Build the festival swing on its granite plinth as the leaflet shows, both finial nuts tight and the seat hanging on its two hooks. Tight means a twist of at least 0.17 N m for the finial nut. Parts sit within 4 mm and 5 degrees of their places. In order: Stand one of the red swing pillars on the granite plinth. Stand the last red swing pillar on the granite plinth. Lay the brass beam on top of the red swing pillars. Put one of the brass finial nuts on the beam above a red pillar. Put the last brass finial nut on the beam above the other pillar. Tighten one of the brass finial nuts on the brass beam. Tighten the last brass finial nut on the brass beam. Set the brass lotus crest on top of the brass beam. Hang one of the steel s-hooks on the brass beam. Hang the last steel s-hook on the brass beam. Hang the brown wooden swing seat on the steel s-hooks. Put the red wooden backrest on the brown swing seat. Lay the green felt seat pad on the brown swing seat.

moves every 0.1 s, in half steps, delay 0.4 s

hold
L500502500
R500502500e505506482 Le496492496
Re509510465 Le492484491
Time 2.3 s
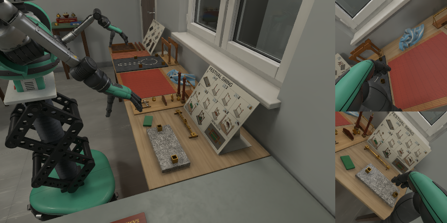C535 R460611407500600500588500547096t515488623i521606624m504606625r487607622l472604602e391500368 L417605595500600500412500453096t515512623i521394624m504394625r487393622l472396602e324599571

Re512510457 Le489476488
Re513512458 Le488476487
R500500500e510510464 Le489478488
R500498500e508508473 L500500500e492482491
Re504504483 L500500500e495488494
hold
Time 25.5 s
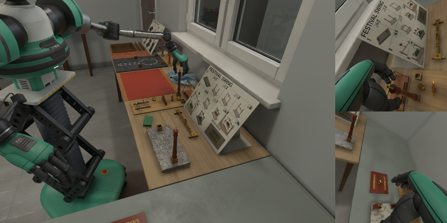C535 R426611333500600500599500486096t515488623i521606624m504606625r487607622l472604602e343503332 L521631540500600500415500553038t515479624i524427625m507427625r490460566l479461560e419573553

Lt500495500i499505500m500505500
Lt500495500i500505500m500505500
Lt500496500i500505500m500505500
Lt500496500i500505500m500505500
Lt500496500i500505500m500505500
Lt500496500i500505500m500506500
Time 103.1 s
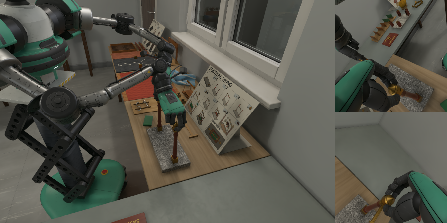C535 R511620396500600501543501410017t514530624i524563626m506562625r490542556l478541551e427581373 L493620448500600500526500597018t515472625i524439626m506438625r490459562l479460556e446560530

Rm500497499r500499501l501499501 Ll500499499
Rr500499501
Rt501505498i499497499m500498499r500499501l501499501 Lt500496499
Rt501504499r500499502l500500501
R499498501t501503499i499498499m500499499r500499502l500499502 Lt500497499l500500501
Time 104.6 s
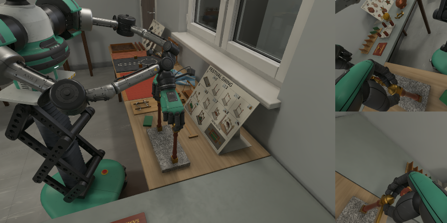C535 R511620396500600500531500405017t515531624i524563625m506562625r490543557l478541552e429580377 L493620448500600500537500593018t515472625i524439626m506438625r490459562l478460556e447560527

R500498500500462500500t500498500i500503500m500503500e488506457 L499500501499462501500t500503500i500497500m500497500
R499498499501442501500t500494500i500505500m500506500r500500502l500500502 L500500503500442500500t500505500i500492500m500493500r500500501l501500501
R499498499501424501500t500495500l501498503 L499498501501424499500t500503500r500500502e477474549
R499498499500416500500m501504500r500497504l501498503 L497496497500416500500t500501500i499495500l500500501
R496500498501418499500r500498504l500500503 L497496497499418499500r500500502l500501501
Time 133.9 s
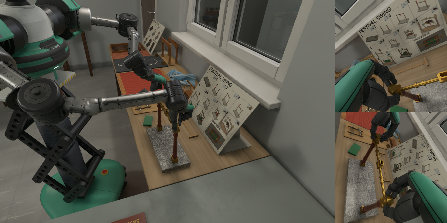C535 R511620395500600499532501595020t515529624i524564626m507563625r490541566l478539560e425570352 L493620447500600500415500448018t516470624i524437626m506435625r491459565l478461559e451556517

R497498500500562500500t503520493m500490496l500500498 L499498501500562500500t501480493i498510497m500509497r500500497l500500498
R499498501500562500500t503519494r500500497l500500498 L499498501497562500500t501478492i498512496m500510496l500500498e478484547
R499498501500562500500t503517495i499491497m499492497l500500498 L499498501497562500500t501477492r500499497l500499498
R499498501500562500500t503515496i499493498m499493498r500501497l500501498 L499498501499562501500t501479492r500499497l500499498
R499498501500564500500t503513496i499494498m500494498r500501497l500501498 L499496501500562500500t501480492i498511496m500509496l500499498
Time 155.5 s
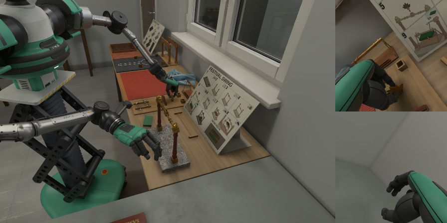C535 R491622360549582470568442455035t515522625i524572625m506572625r490541566l478540559e394571325 L510664525500600501405501468001t515466624i516444626m506457575r490460566l478461559e430561550

Lt501494498i501506498m500500499
Lt501489496i502512496m500500497r500500497l501499498
Lt502485495i503516494
Lt501486495m500500497r500500497l501499497
Lm500500497r500500497
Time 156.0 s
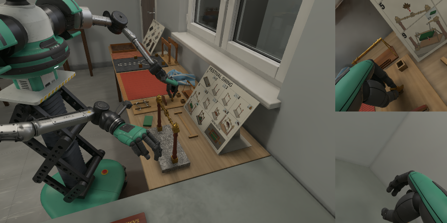C535 R491622360549582470568442455035t515522625i524572625m506572625r490541566l478540559e394571325 L510664525500600501405501468000t515464625i517447626m506457575r490460566l478461559e430561550

Li498516493m500500497l500500498
Lm500500497r500500497l500500498
hold
L497488497t500487495m500500497r500499497l500499498
L497476497
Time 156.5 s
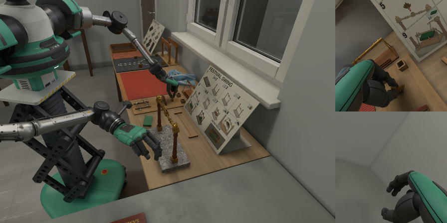C535 R491622360549582470568442455035t515522625i524572625m506572625r490541566l478540559e394571325 L511664526500600501405501468000t517462624i522448626m506457570r490460562l479460556e430561550

L500466497t501486495m500500497r500499497l500499498
L499466499
L499480501t505487496i496515493m500499498r500499498l500499498
hold
Lt508488496m500499498r499499499
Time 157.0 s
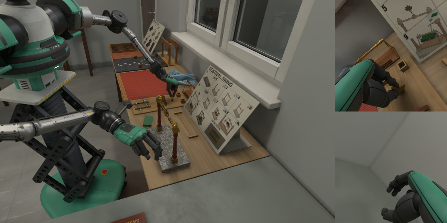C535 R491622360549582470568442455035t515522625i524572625m506572625r490541566l478540559e394571325 L511662525501600501405501468000t515462624i524450625m506456566r490459558l478459553e430560550

Lt509486495i501513494r499499499
L499498499t510487495i502511495
L502490485t508488496i502509496r500499500
L506480468500498500500t506490497i501510497e513492491
L511468441499496499500t505492498i501510497e521490484
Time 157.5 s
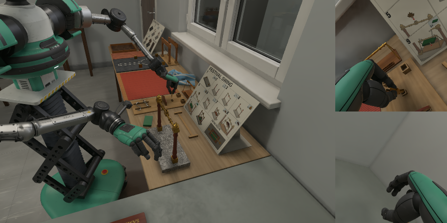C535 R491622360549582470568442455035t515522625i524572625m506572625r490541566l478540559e394571325 L511658525500600501405501468000t513462624i517450625m506455563r490458556l478458551e429558552

L513456420500494497500t503492498i501509497e528488477
L512448407500494497500t502492498
L510444401499496499500i501507497
L507440398499496499500i501505498m500500501
L504442395499496499500
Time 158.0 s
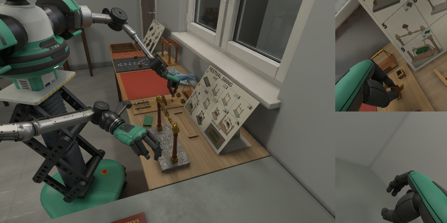C535 R491622360549582470568442455035t515522625i524572625m506572625r490541566l478540559e394571325 L512653516501600500406501466000t517463624i517449626m506455562r490457556l478458551e431557550

L499442395497496500500t501490497r500500501e536484456
L493442395497496500500e534480455
L489440396497498500500l501501501e533484450
L486440396497500500500i500504499m500500501e530484450
L482440397497500500500e529484446
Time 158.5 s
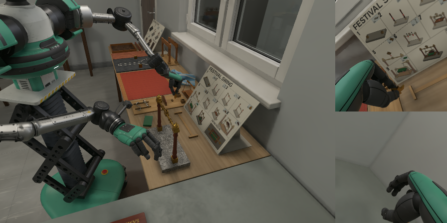C535 R491622360549582470568442455035t515522625i524572625m506572625r490541566l478540559e394571325 L514638489503600499407503462000t517465625i517450625m506455563r490457556l478458551e439555542

L479446397497502500500e528486442
L476446397499502501500e527484437
L475446398500504503500e524484434
L476448397501504504500e522484426
L479446397501506504500e518482421
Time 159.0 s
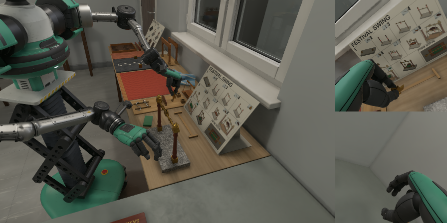C535 R491622360549582470568442455035t515522625i524572625m506572625r490541566l478540559e394571325 L510622461504600496408502461000t516464625i517449625m506455564r490457557l479459552e448550528

L480452404504506504500e513482417
L485458416504504504500e508482422
L490476436503504503500
L496494457
L499516479
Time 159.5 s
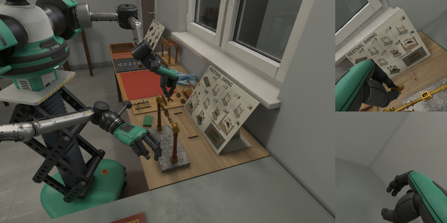C535 R491622360549582470568442455035t515522625i524572625m506572625r490541566l478540559e394571325 L503607431500600498406500465000t516463625i517449626m506455564r490457557l479459552e455545505

L500528494
L499524501500500500500t500492497i501506498
hold
hold
hold
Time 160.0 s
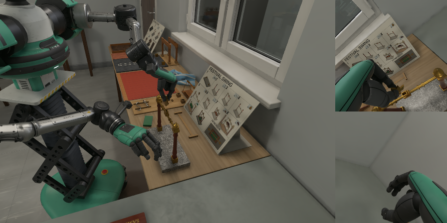C535 R491622360549582470568442455035t515522625i524572625m506572625r490541566l478540559e394571325 L502606421499600499406499467000t516463625i517449626m506455564r490457557l479459552e455544495

L500500503497500497500
L500500503496500496500
L500502503495500494500
L500500503495500494500
L500500503493500495500
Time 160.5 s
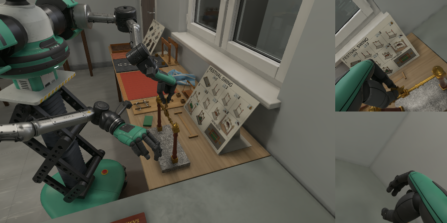C535 R491622360549582470568442455035t515522625i524572625m506572625r490541566l478540559e394571325 L502608421500600499406499467000t516464624i517449625m506455564r490457557l479459552e455546495

L501500501493500495500
L499502501495500494500
L499502501495498494500
L500504500496500496500
L501504501496500496500
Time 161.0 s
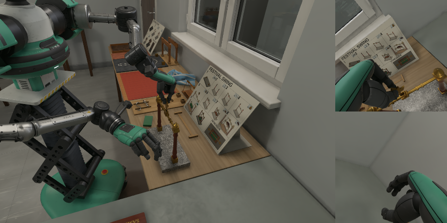C535 R491622360549582470568442455035t515522625i524572625m506572625r490541566l478540559e394571325 L502609422504600494406502467000t516464624i517449625m506455564r490457557l479459552e455546498

hold
hold
hold
L500500500499498501500
L500500500498498504500
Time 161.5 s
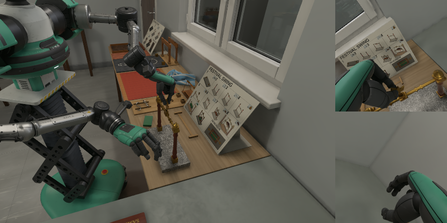C535 R491622360549582470568442455035t515522625i524572625m506572625r490541566l478540559e394571325 L503610422509599490406505466000t516464624i517449625m506455564r490457557l479459552e455548500

L500502500497498506500
L500506500
L499510501
L499512501
L499510499
L499510499
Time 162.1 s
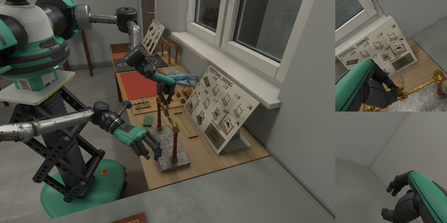C535 R491622360549582470568442455035t515522625i524572625m506572625r490541566l478540559e394571325 L503610422506599488406501465000t516464624i517449625m506455564r490457557l479459552e455548500

L500510500
L500510500
L500508500e500496497
hold
L500498500e500504500
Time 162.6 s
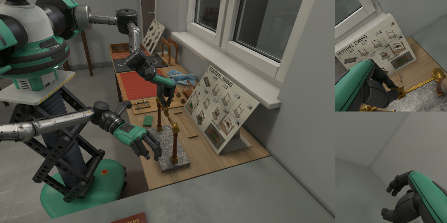C535 R491622360549582470568442455035t515522625i524572625m506572625r490541566l478540559e394571325 L502613422506599488406501465000t516464624i517449625m506455564r490457557l479459552e455550500

hold
hold
hold
hold
hold
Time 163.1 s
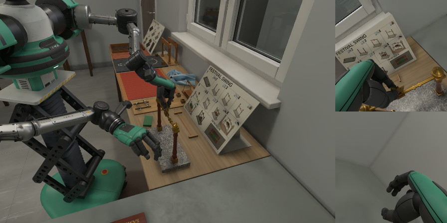C535 R490623360549582470568442455035t515522625i524572625m506572625r490541566l478540559e394571325 L502614421506599488406501465000t516464624i517449625m506455564r490457557l479459552e455550500

L499500501t500495499i500503499
Lt500499500i500501500
Lt500501500i500499500
Lt500501500i500498501
Lt500502500i500498501
Lt500503500i499498501
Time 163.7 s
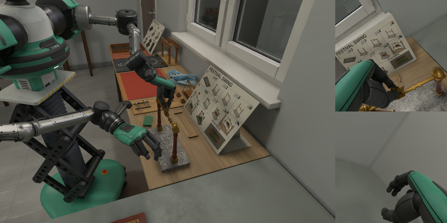C535 R491622360549582470568442455035t515522625i524572625m506572625r490541566l478540559e394571325 L503614422506599488406501465000t515464624i517450625m506455564r490457557l479459552e455550500

Lt500507500i499492500m500501503r500500502l500501502
Lt500510500i498485500m500501506l500501504
Lt500507500i499488500m500501507r500503504l500501503
Lt500502500i499493500m500500505r500501503l501502503
Lt500498500i500499499m500501503l501502503
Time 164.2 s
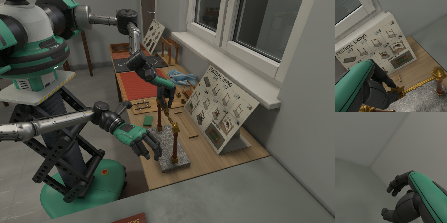C535 R491622360549582470568442455035t515522625i524572625m506572625r490541566l478540559e394571325 L502614422506599488406501465002t515468625i516446626m506455564r490457557l479459552e455550500

Lm500500502r500500502
Lm500500502r500500502
Lr500500502l500499501
Lr500500502
Lr500500502l500499501
